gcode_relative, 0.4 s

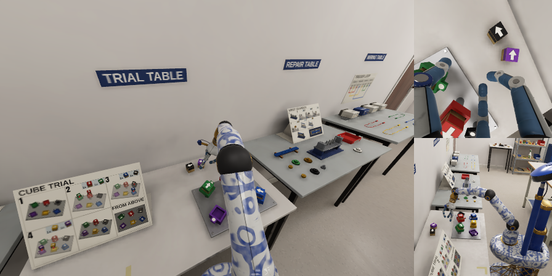R 655 -24 146, 22 28 -94, 68 -73 -6, 53, tips 0 -70 147, 14 8 146, -14 8 146. Base. Camera 28 131 679, 84 -20 -50, -23 -97 0

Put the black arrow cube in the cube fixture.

G91 G1 X54.1 Y38.2 Z-24.6 A-1.2 B-1.7 C-15.8 S52.9
